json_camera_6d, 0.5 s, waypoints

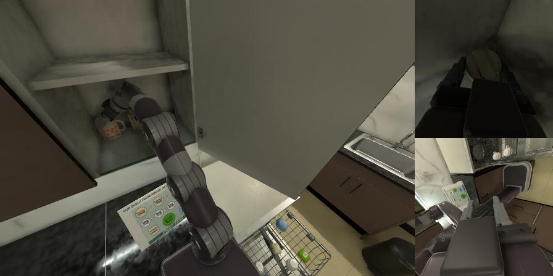R 503 635 194, -34 15 93, 35 94 -2, 42. L -473 -80 646, -76 45 47, 10 -63 77, 78. Base. Head 60 40. Camera 1878, 0 -77 -64
{"right": {"position": [0.503, 0.635, 0.194], "rotation": [0.873, -0.317, 0.370, 0.350, 0.936, -0.024], "gripper": 0.042}, "left": {"position": [-0.473, -0.080, 0.646], "rotation": [-0.642, -0.630, -0.436, 0.099, -0.632, 0.768], "gripper": 0.078}, "base": [0.000, 0.000, 0.000], "head": [1.047, 0.699]}

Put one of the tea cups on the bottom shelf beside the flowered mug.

{"right": {"position": [0.503, 0.635, 0.194], "rotation": [0.873, -0.316, 0.370, 0.349, 0.937, -0.024], "gripper": 0.042}, "left": {"position": [-0.466, -0.085, 0.640], "rotation": [-0.642, -0.630, -0.436, 0.108, -0.638, 0.763], "gripper": 0.088}, "base": [0.000, 0.000, 0.000], "head": [1.046, 0.698]}
